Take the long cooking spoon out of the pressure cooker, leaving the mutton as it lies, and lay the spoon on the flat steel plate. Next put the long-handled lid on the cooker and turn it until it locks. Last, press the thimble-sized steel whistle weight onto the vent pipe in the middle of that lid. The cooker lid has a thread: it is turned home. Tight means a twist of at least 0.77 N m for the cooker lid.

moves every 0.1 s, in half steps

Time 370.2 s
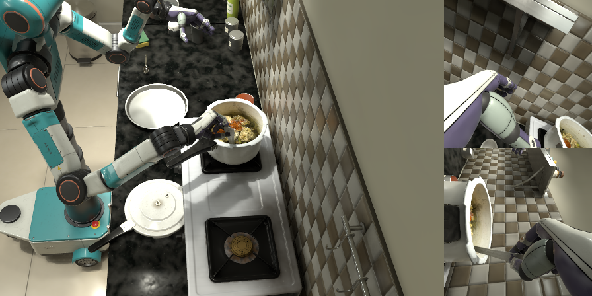C552 R519772482586551503522459589000t516540621i523552620m509552623r492528564l483530556e407797441 L493762584552545427418499442093t515510622i521397619m504395623r487394619l472399598e409813620

R498436500
R498424500
R498418500
R500418500
R500428500
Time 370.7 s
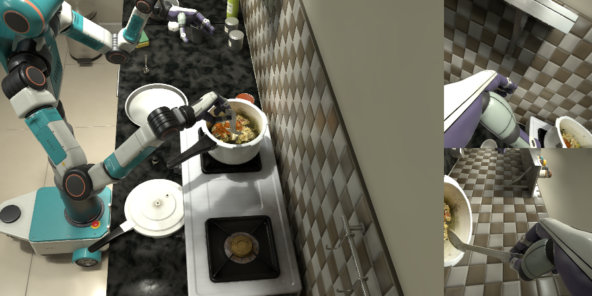C552 R519752482586551502522459589000t516540621i523552620m509552623r492528564l483530556e415787440 L493762584552545427419499442093t515510622i521397619m504395623r487394619l472399598e409813620

R498446500
R498468500
hold
hold
R496498503
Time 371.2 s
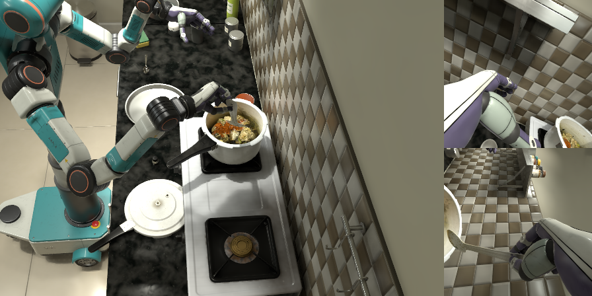C552 R519745482586551503522459589000t516540621i523552620m509552623r492528564l483530556e418783440 L493762584552545427418499442093t515510622i521397619m504395623r487394619l472399598e409813620

R487500520505498505500t502516493m496488494
R474502539508498513500e506506509
R462504561511498518500
R452504577516496524500
R447508584519496527500
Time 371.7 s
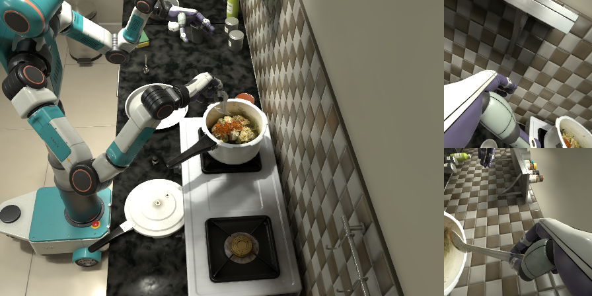C552 R512746493580560508525455586000t516540621i523553621m507552623r492528564l483530556e420784443 L493762584552545427418499442093t515510622i521397619m504395623r487394619l472399598e409813620

R446512586519496527500i498492497m498490494
R446518586517494528500
R446524586517494528500
R447530584519496527500m502492496
R449538582519496525500
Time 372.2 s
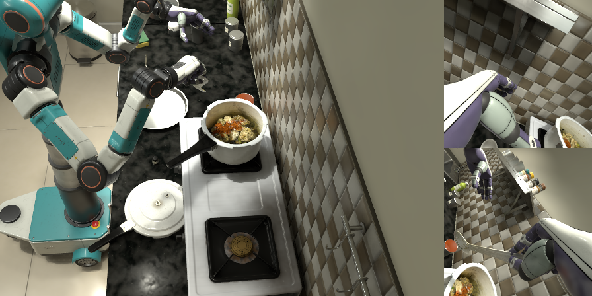C552 R495753519559577524536449578000t516540621i523553621m504551622r492528564l483530556e423788449 L493762584552545427418499442093t515510622i521397619m504395623r487394619l472399598e409813620

R450546578517494526500
R452552575517494526500t501516493m499491495e498544537
R454558573516496524500
R455564569514496522500
R458570564514496520500
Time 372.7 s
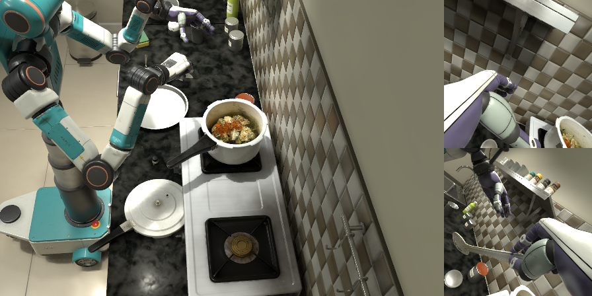C552 R481768540539584538545447572000t516540621i523553621m504551622r492528564l483530556e421800458 L493762585552545427418499442093t515510622i521397619m504395623r487394619l472399598e409813620

R461576559513496518500
R463580555511496518500
R464584553511496516500
R468588548511498514500
R471590544509498515500t500516493i498491496e444552528
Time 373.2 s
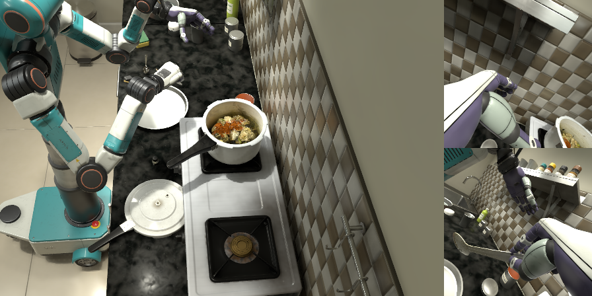C552 R471791556524584548551447567000t516540621i523553621m504551622r492528564l483530556e409815465 L493762585552545427418499442093t515510622i521397619m504395623r487394619l472399598e409813620

R471592542509498515500
R471594542508498513500
R471594542508498513500
R473592541508498513500
R474588539508498513500
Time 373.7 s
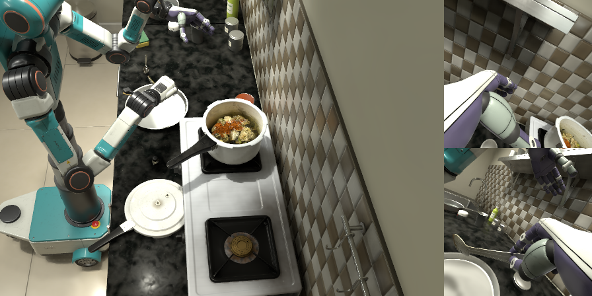C552 R463818568512583555557449565000t516540621i524553620m504551622r492528564l483530556e394826471 L493762584552545427418499442093t515510622i521397619m504395623r487394619l472399598e409813620

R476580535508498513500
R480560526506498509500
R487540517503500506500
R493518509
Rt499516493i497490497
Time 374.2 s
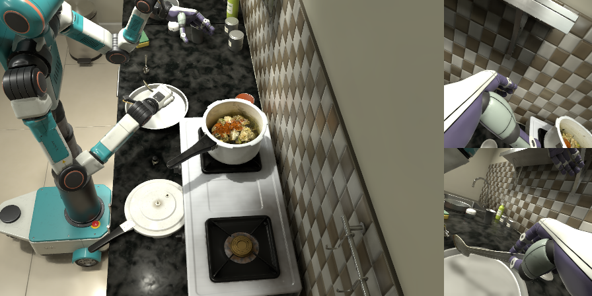C552 R458832574505581559560451563000t516540621i524553620m504551622r492528564l483530556e387829474 L493762585552545427418499442093t515510622i521397619m504395623r487394619l472399598e409813620

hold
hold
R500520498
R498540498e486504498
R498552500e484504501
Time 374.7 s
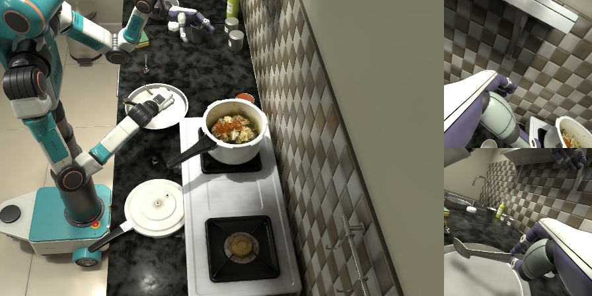C552 R458837574505581559560451563000t515539621i522552620m504551622r492528564l483530556e386829474 L493762585552545427418499442093t515510622i521397619m504395623r487394619l472399598e409813620

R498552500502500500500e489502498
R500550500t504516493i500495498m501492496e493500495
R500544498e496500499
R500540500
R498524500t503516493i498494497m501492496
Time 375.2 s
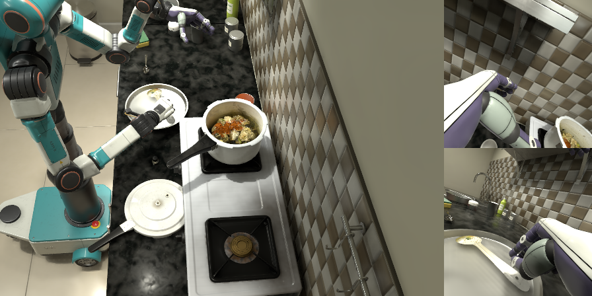C552 R458849574505580559560450562000t514543620i523549619m505549621r492528564l483530556e384829474 L493762584552545427418499442093t515510622i521397619m504395623r487394619l472399598e409813620

R500506500t503516493
Ri498493497
Rm498494497l500501501
Rt501512495i499497499m497493496
Rt500497501i500513503m497491492r500501500
Rt499475505i498533503m498486481r500500503l501500503
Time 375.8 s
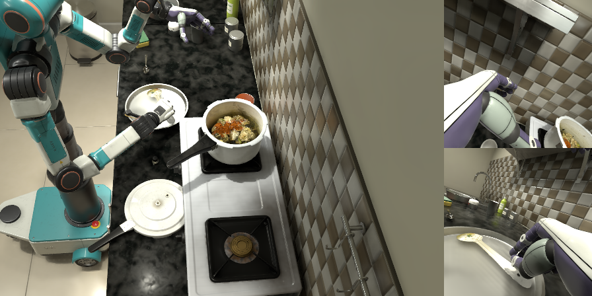C552 R458851574505580559560450562000t515544620i523552620m506549622r492528564l483531557e384829474 L493762585552545427418499442093t515510622i521397619m504395623r487394619l472399598e409813620

Rt498457504i497544500m500487470r499501509l500500505
Rt498461502i493537496m500493475r499501507l500500509
Rt500470498i494523495m501500483r499501505
Ri496510497r500501503
Rt501491498r500501503
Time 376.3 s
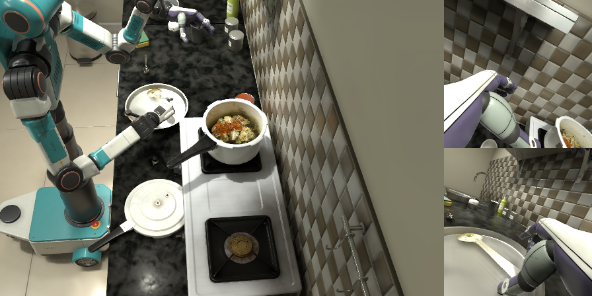C552 R458851574505580559560450562059t515495624i516603619m506536588r491530574l483531565e384830474 L493762584552545427418499442093t515510622i521397619m504395623r487394619l472399598e409813620

Ri499500500r500501504l499501506
R497484494500502500500t500501499i499496501r500501503
R496464489500506502500t500506499i500493502l500501504
R494442477503512504500t500509500i500491503
R494426463503516506500t500510500i500493502
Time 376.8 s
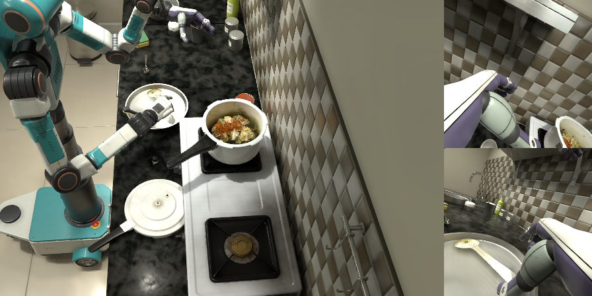C552 R458845572506580559563450560056t515496622i515598620m506536587r492531578l482532570e381830473 L493762584552545427418499442093t515510622i521397619m504395623r487394619l472399598e409813620

R498424443503520508500t500511500i500493502
R504434426506524509500t500511500i500492502
R507452413506524509500t500510500i500491501
R510470405504524510500t500507500i500490501e461488464
R513480400504524510500t500505500i500495501e461486462
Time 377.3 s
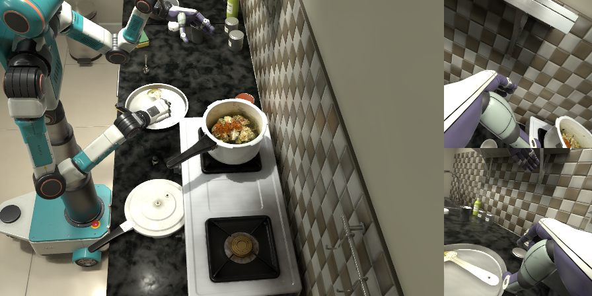C552 R459828550514578561579454541033t515513622i516584623m506536587r492531578l482532570e371828466 L493762584552545427418499442093t515510622i521397619m504395623r487394619l472399598e409813620

R515486398506524509500t500503500i500495500e465484459
R517488398506524509500t500496500i500494500m500500499r500500499l500501500
R517488398504524510500t499492500i499501500m501500500
R517490400504526510500t500498500i499500500
R515490400504526510500t500504500
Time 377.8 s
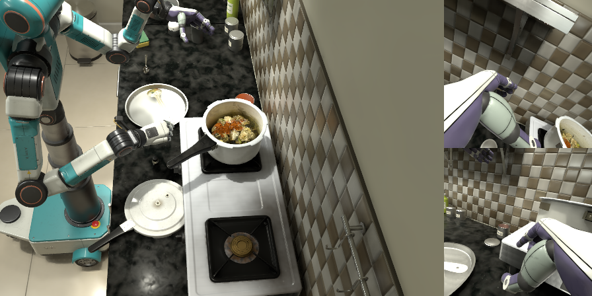C552 R464824522521577560590461519034t515510622i515580623m507536587r492531578l482533570e362823455 L493762584552545427418499442093t515510622i521397619m504395623r487394619l472399598e409813620

R511490399503526508500
R505492398506526509500t500505499i500497500m499500500e464482480
R497494397506526509500t500499500i500502500e459484487
R488496396504528510500t500500499i500501500
R481500400504528510500t501508499i501493500m500499498r500499498l501499499
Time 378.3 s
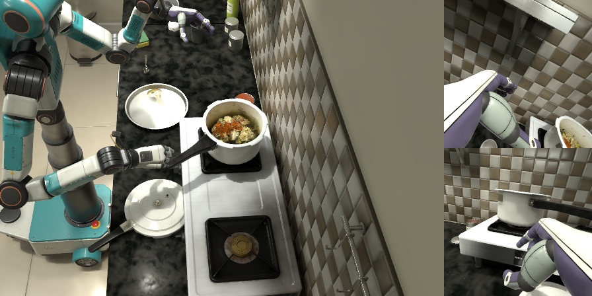C552 R465822493529577557595469494028t515515622i515580623m506536587r492531578l482533570e352818449 L493762584552545427418499442093t515510622i521397619m504395623r487394619l472399598e409813620

R473504401504528511500t501517497i501483499m501498496r500499496l501499496
R463508405506528511500t501520496i502480498m501498496r500499496l502499496
R456510408506530511500t499494501i499507500m500501502r500500502l500501502
R446512412504530511500r500501503l500501502
R439516417504528510500
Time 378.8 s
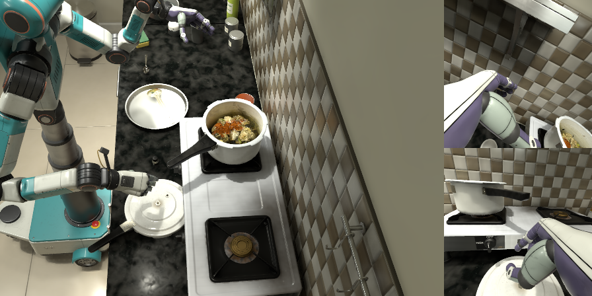C552 R455824467536577552592479467018t515522621i515574623m506536586r492531577l482532569e335813450 L493762584552545427418499442093t515510622i521397619m504395623r487394619l472399598e409813620

R434518422504526510500l500500502
R430520425504526511500
R429520429506526511500t500499500
R427522429506526509500
R427522429504526510500
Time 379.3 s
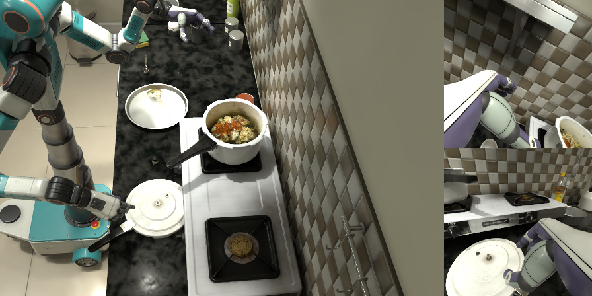C552 R436829445541578546582490444026t515516622i515578623m506536587r492532578l482532570e317807458 L493762584552545427418499442093t515510622i521397619m504395623r487394619l472399598e409813620

R427522429504526510500
R434530432504526510500
R443544441504526510500
R468560465504522510500
R497570492503514506500
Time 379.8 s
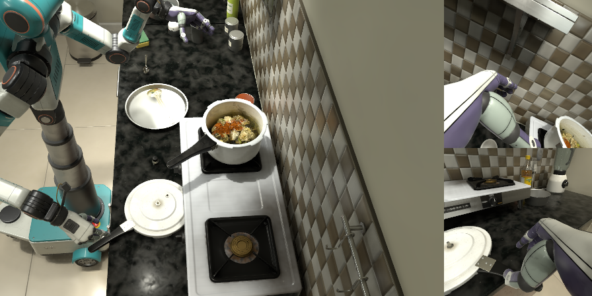C552 R420840429545580539567499426026t515516622i515578623m506536587r492532578l482532570e309806466 L493762584552545427418499442093t515510622i521397619m504395623r487394619l472399598e409813620

R516562509500506502500
R519544515
R512522510
hold
R500500502
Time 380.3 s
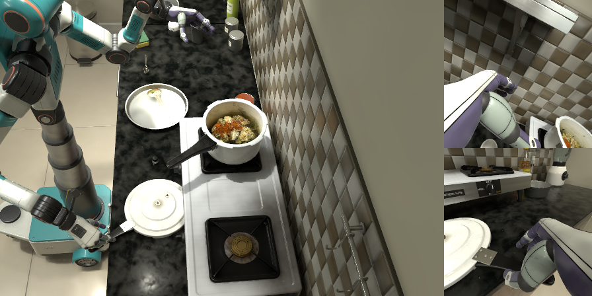C552 R424851431545581538565500424026t515516622i515578623m506536587r492532578l482532570e313811469 L493762584552545427418499442093t515510622i521397619m504395623r487394619l472399598e409813620

hold
R500500500
R505510505
R512522512
R517528515e508504497
R515524514e505500491
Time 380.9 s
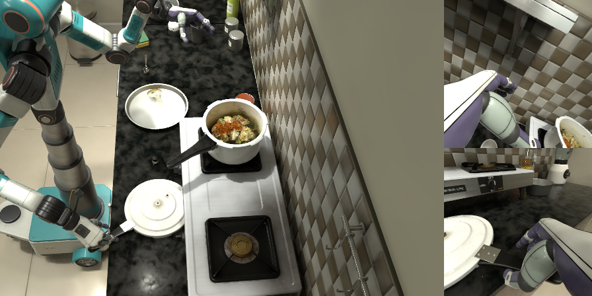C552 R426855434545581538565500424026t515516622i515578623m506536587r492532578l482532570e315812470 L493762585552545427418499442093t515510622i521397619m504395623r487394619l472399598e409813620

R512522510e508506499
R510520510
R510516510
R510516509
R505512505
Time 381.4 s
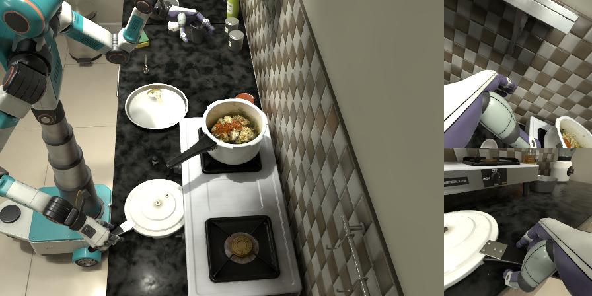C552 R429860436545581538565500424026t515516622i515578623m506536587r492532578l482532570e317815471 L493762585552545427418499442093t515510622i521397619m504395623r487394619l472399598e409813620

hold
R500504502
Ri500504500
Rt500503500i500500499
Rt500504500i500499500
Ri500497500
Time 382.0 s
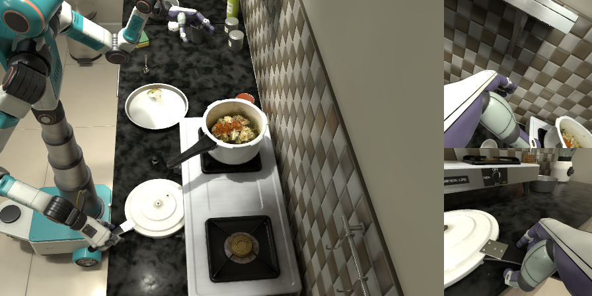C552 R429860436545581538565499424025t515518622i515579623m506536587r492532578l482532570e317815471 L493762585552545427418499442093t515510622i521397619m504395623r487394619l472399598e409813620

Ri500495500
Ri500497500
Rt500497500i500497500
Rt500496500i500495500
Ri500494500
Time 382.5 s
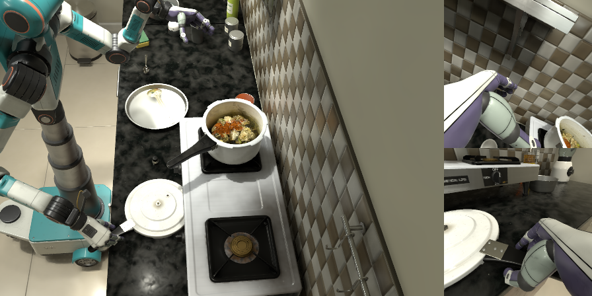C552 R429860436545581538565499424022t516518622i515574623m506536587r492532578l482532570e317815471 L493762585552545427418499442093t515510622i521397619m504395623r487394619l472399598e409813620

Ri500494500
Ri500494499
Ri500493499
Rt499502500i500498500
Rt500512498i501488498m500499498r500499498l500500499
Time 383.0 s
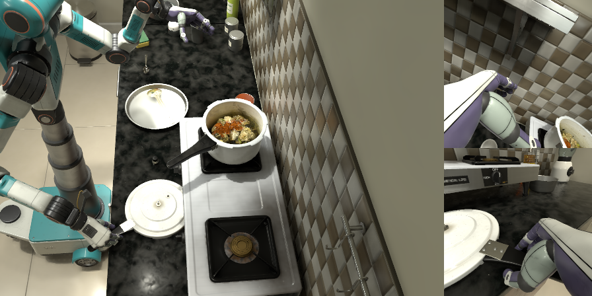C552 R429860436545581538565499424020t515517622i515567623m506536587r492532578l482532570e318815471 L493762585552545427418499442093t515510622i521397619m504395623r487394619l472399598e409813620

Rt502525494i504476493m500498496r500499496l501500497
Rt504535488i507464486m500498496r500499496l501499496
Rt503533488i506466486m500498496r500499496l501499496
Rt503534486i507466485m500498496r500499496l501499496
Rm500498496r500499496l501500496
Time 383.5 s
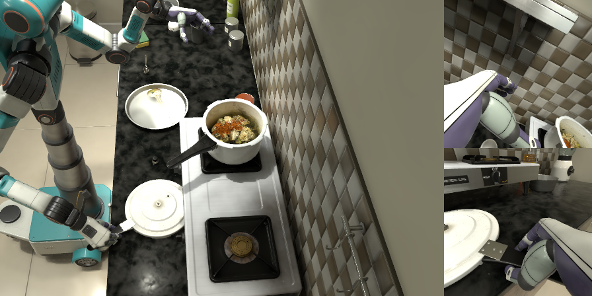C552 R429861436545581538565500424010t516523621i516563622m506533580r492530572l483531563e317815471 L493762585552545427418499442093t515510622i521397619m504395623r487394619l472399598e409813620

Rm500499496r500499496l501500496
Rt503533487m501499496r500499496l501500496
Ri507465485m501499496r500499496l500500497
R496494501502500498500m500499496r500499496l500500497
R489486498505498495500m500499496r500499496
R483476497507496493500t502529489i506470488m500500496r500500496
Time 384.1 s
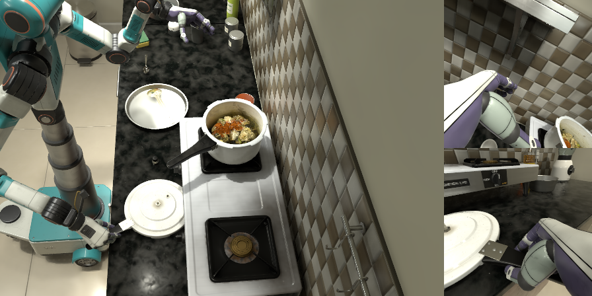C552 R428859436546579541566500425010t516522621i516563622m507531574r492528566l484531557e316813470 L493762584552545427418499442093t515510622i521397619m504395623r487394619l472399598e409813620

R481472495509494490500t502526491i505473490l500500499
R483472497509494490500t502530489i506469488m500501498
R486476498509496490500t503535486i507467486m500501498r499501498
R492480499507498491500t503536485l499500502
R496486499t503537484i506468486
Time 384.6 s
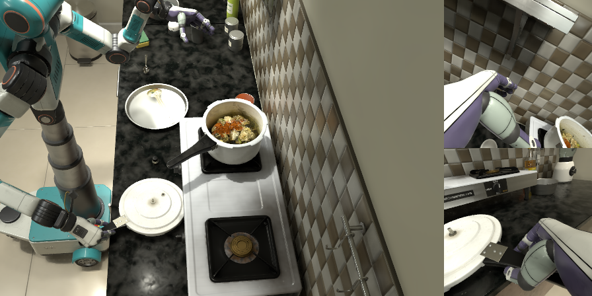C552 R424854436549574546569500427011t516521622i516561622m507533570r492529564l485532554e311806465 L493762584552545427418499442093t515510622i521397619m504395623r487394619l472399598e409813620

R500494500505500495500
hold
R500496500503500495500
hold
R498496500503500495500
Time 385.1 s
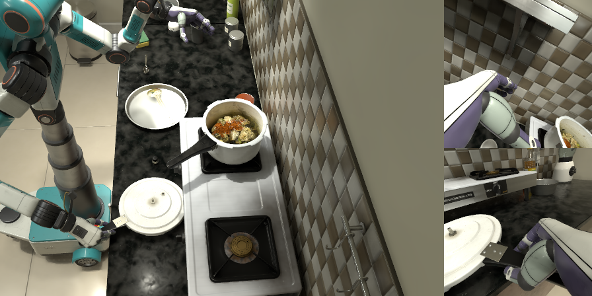C552 R424853436549574547569500427011t516521622i516561622m507533570r492529564l485532554e310806465 L493762584552545427418499442093t515510622i521397619m504395623r487394619l472399598e409813620

Lm500502500
R500498502503500495500 Li498500500m500520500r500511503l500503501
Li496500500m500543492r500534501l501519506
Li495500499m502559473r502561482l505547501
Lm502545468r504560461l509561479
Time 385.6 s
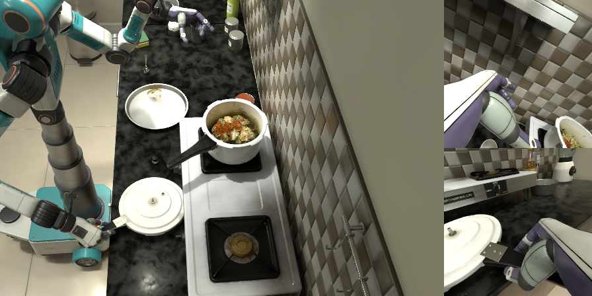C552 R424853436549573547569500427011t516521622i516561622m507533570r492529564l485532554e310806465 L493762584552545427418499442073t515510622i517397619m504448608r486445614l473432604e409813620

Lm502523477r505536463l509547470
Lm501507490r503512478l507522475
Lm500504493r500503490
Lt500499500i500501500r500502493l502502493
R499496484503496495500 Lt500496500i500504501m500502496l501501495
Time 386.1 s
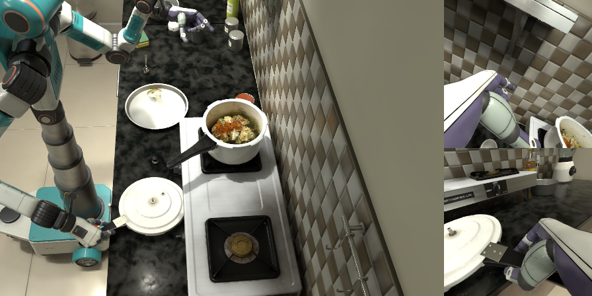C552 R424853435549573547569500428011t516521622i516561622m507533570r492529564l485532554e310806465 L493762584552545427418499442064t515509622i516397619m506463588r491468580l481467573e409813620

R499496462503492495500 Lt500492500i499506502
R500496441504490497500 Lt500490500i499508502
R500496429506488497500 Lt500489500i500507502
R501496425505488495500 Lt500489500i500507502
R501496423503488495500 Lt500489500i500507502
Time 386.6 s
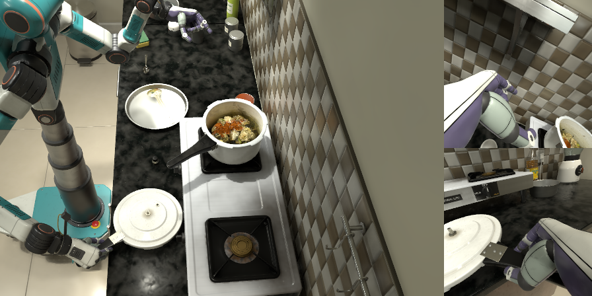C552 R424854418544572553576501435011t516521622i516561622m507533570r492529564l485532554e316802452 L493762584552545427418499442043t515494622i515408622m506464587r491468578l481467571e409813620

R501496423504488497500 Lt500490500i500509501
R501496425506486497500 Lt500493500i500510501
R501496425505486495500 Lt500499500i500506501l501500499
R501496423503488495500 Lt500506500i500502500l501500500
R501492423504488497500 Lt500505500i500502500
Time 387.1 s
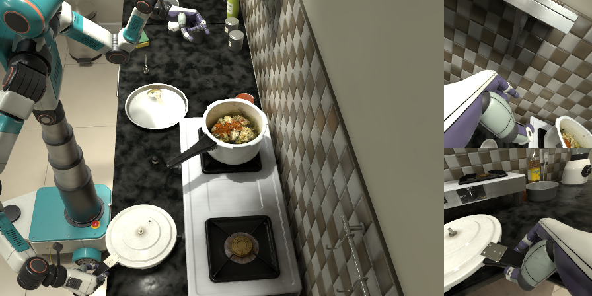C552 R425853396537571559584501446011t516521622i516561622m507533570r492529564l485532554e332803441 L493762584552545427418499442034t515490622i515418623m506464587r491468578l481468571e409813620

R501490425504486497500 Lt500499500
R504474430504484497500
R509454436504484497500 Lt500495500
R515428447504482497500 Lt500490499i500510500m500500499r500501499l501500499
R520408462504480499500 Lt500501500i499500500m500499500r500501500l501500500
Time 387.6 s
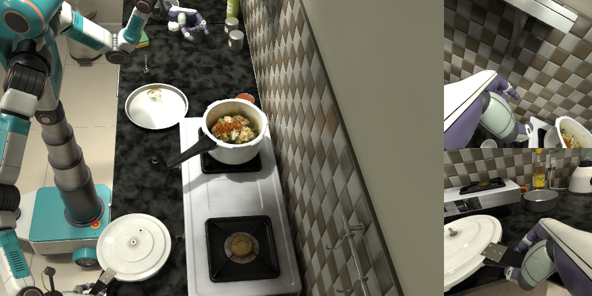C552 R427842379528571565592501460011t516521622i516561622m507533570r492529564l485532554e353794427 L493762584552545427418499442024t515483622i516424623m506464586r491469578l482468570e409813620

R530400475504482499500 Lt500501500m500499500
R544402484504484497500 Lt500502500m500500501
R562416495504488497500e554446474 Li500498500
R580434505504494499500e556456482
R591450513e561470491
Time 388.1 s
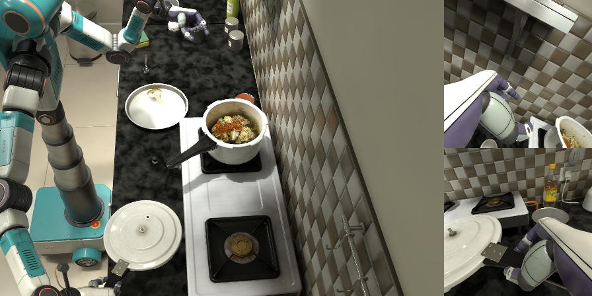C552 R444820377520571568596501471011t516521622i516561622m507533570r492529564l485532554e367779418 L493762584552545427419499442028t515485622i515420623m506464587r491469578l482468570e409813620

R598458518e563478499
R595458522504500497500e561480502 L494500487
R592452527e559480502 L488502468e499506494
R586440528504498497500e556478505 L480504443500500498500e496502501
R578428529504496497500e554476505 L473508424e497502496
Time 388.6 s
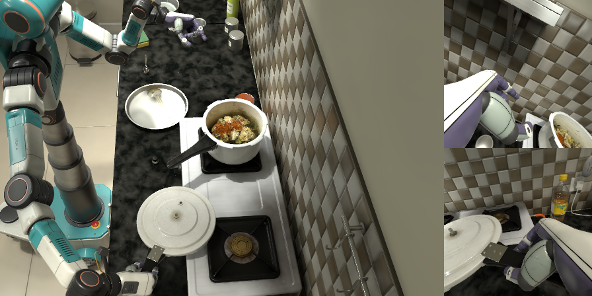C552 R469807384518571568596501473011t516521622i516561622m507533570r492529564l485532554e384772418 L490763575552544427419500442028t515485622i515420623m506464587r491469578l482468570e409813620

R571422535504496497500e548476506 L469508412497500496500e503500491
R566420539504494497500e544478507 L466508406e509494494
R560426553504494497500e529486505 L466508406e517490491
R556434567504496497500e513496504 L466508406499500496500e523482492
R550450579 L465510404e527478491
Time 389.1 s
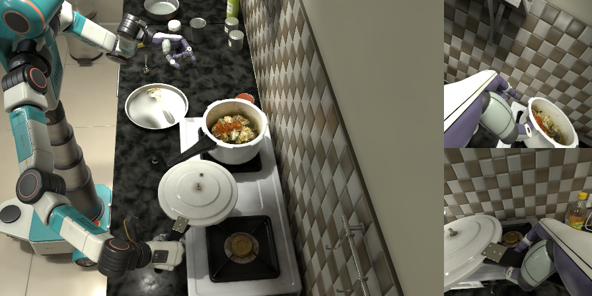C552 R486788398515572568597502477011t516521622i516561622m507533570r492529564l485532554e393767420 L481766549554542427419502441028t515485622i515420623m506464587r491469578l482468570e412811617

R544462590t504538483i506469487 L468514406497502496500e530476485
R541472596504500497500 L468516406497502494500e531474482
R539476599 L468522408497500492500e521486468
R538478601504500497500 L468528410496500490500e503508449
R537478599 L468532410494500489500e490522441
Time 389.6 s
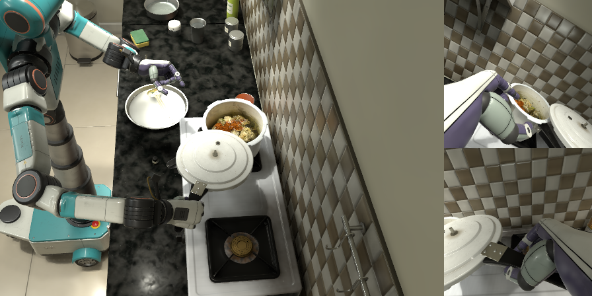C552 R497782425514573567597502478011t516521622i516561622m507533570r492529564l485532554e390769419 L473772523557536426419506441028t515485622i515420623m506464587r491469578l482468570e418807609

R537478599504500497500 L468538410494500487500e480528443
R540476601 L471544414493500485500e474528446
R537482597504500499500 L471548416493500483500e471528450
R534488590 L472552418493500481500e478520457
R530494578502500498500 L474558421490500479500e485512462
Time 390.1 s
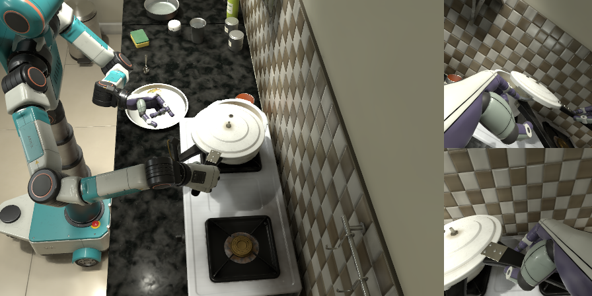C552 R506779449514574566597502478011t516521622i516562622m507533570r492529564l485532555e398772423 L467783501561523424421514440028t515485622i515420623m506464587r491469578l482468570e412814594

R526496569 L477562423490500477500e477516459
R523500565 L478562431490500477500e472518456
R521504561502500500500 L479560439490498477500e474514456
R517506554 L484550452493498481500e481508463
R514504544 L488536468496500487500
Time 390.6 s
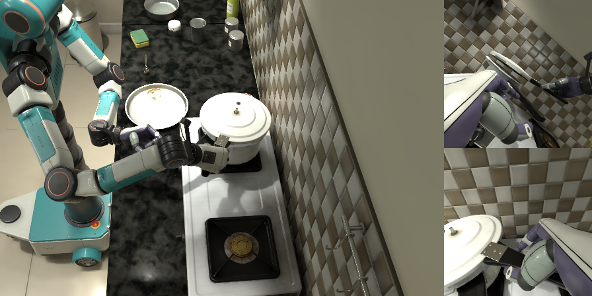C552 R513781467513575564597502478011t516521622i516562622m507533570r492529564l485532555e407776428 L461800482565502424426525437028t515485622i515420623m506464587r491469578l482468570e406818582

R509502527 L493518483
R502498510 L495504495
R498496502 L498500500500500500500
hold
R498496500504500499500
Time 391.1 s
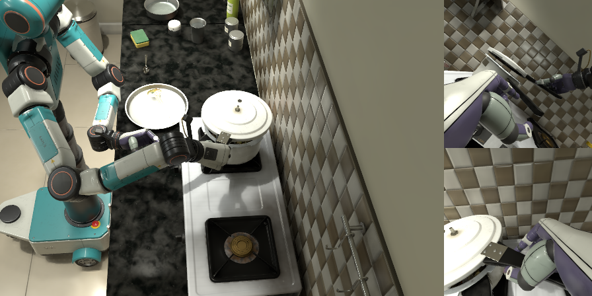C552 R514781470513575564597502478011t516521622i516562622m507533570r492529564l485532555e409777430 L461801480565500424427526437028t515485622i515420623m506464587r491469578l482468570e405818580

R498502500
R498512498506500497500
R498518498508498497500
R498516498
R498512498506498499500t502537483
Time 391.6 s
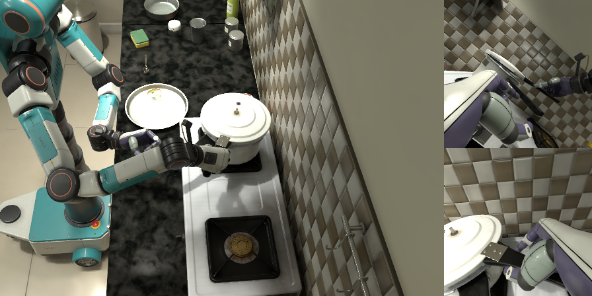C552 R514786469513575565598502479011t516521622i516562622m507533570r492529564l485532555e407778430 L461801480565500424427526437028t515485622i515420623m506464587r491469578l482468570e405818580

R497506496
R497500494
R497500492506500497500
R497502494
R497504496
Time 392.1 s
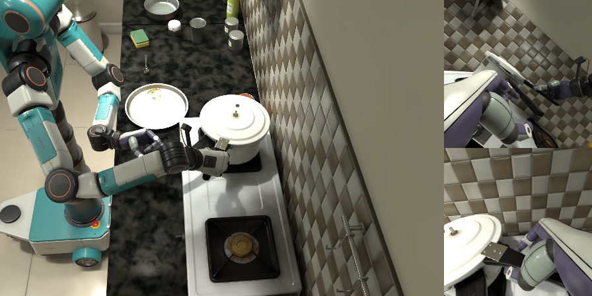C552 R513787468513574566598502479011t516521622i516562622m507533570r492529564l484532555e406779429 L461801480565500424427526437028t515485622i515420623m506464587r491469578l482468570e405818580

R498502498508500497500 L505500491
R498504498 L515500481
R498506498508500499500 L520498474
R498504498508500499500 L522498472
R498504498 L518498477
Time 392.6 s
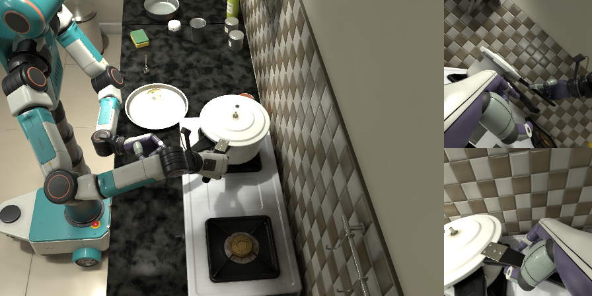C552 R513789468513572568598502479011t516521622i516562622m507533570r492529564l484532555e405780429 L465801475565500424427526437028t515485622i515420623m506464587r491469578l482468570e406816575

R498504498508500497500 L515496481
R498504498 L512498486
R498504498 L508498486
R498504498506500497500 L508500488
R498506498508500497500 L506498489
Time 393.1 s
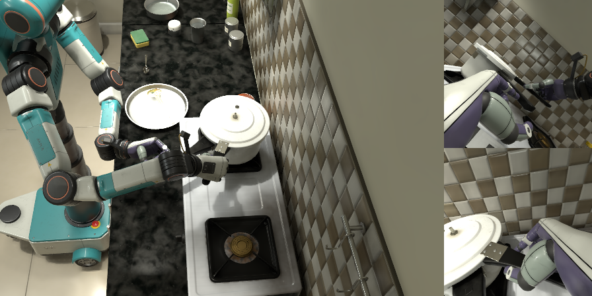C552 R513792468514570570598501479011t516521622i516562622m507533570r492529564l484532555e404782429 L469801471565500424427526437028t515485622i515420623m506464587r491469578l482468570e407814570

L503498493
hold
L500500500
hold
hold
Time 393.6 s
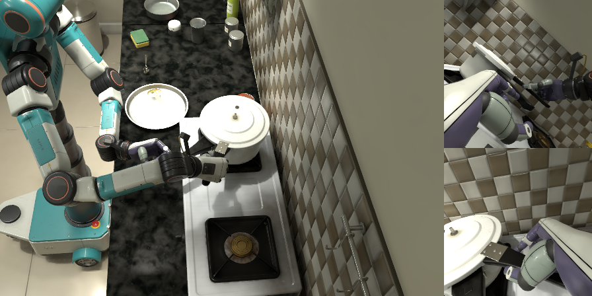C552 R513792468514569571598501479011t516521622i516562622m507533570r492529564l484532555e404782429 L470801470565500424427526437028t515485622i515420623m506464587r491469578l482468570e407813569

hold
hold
hold
hold
R494496501502502500500
